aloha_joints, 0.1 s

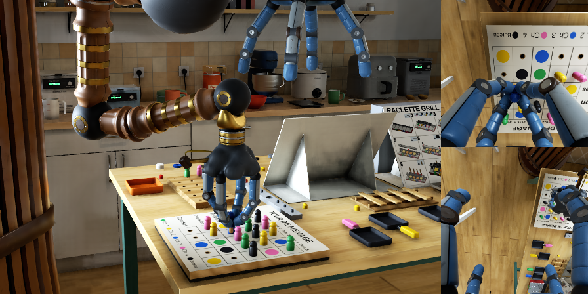R joints 11 68 -68 104 72 -115 -5, 581 92 477, 0 0 -100, 0 100 0, 195, tips 0 -110 179, 109 0 179, 0 109 179, -109 0 179. L joints -31 -18 23 125 7 -108 5, 403 235 113, 0 0 -100, -99 11 1, 12, tips 0 16 177, 16 0 178, 0 -16 177, -16 0 177. Torso joints 650. Camera 748 -871 551, -31 92 -23, 95 32 0
[-0.545, -0.314, 0.404, 2.174, 0.125, -1.883, 0.085, 0.06, 0.000, 0.016, 0.177, 0.016, 0.000, 0.178, 0.000, -0.016, 0.177, -0.016, 0.000, 0.177, 0.188, 1.192, -1.185, 1.810, 1.258, -2.014, -0.094, 1.00, 0.000, -0.110, 0.179, 0.109, 0.000, 0.179, 0.000, 0.109, 0.179, -0.109, 0.000, 0.179, 0.650]

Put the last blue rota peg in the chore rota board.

[-0.556, -0.279, 0.382, 2.137, 0.108, -1.874, 0.109, 0.00, 0.000, -0.007, 0.162, -0.020, 0.002, 0.152, 0.001, 0.018, 0.152, 0.019, -0.002, 0.152, 0.188, 1.192, -1.184, 1.812, 1.258, -2.015, -0.093, 1.00, 0.000, -0.110, 0.179, 0.109, 0.000, 0.179, 0.000, 0.109, 0.179, -0.109, 0.000, 0.179, 0.650]
